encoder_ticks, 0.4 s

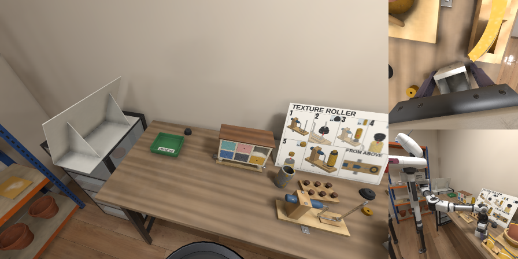R joints 100 82 -87 63 75 -79 -143, 491 -648 18, 6 -20 -98, -96 -29 0, 78. Torso joints 654. Base. Camera 253 14 615, 75 12 -65, 16 -99 0
3185,2984,1057,2761,2897,1145,417,78,654,0,0,2048

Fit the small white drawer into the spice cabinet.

3185,2984,1057,2760,2897,1145,417,46,654,0,0,2048
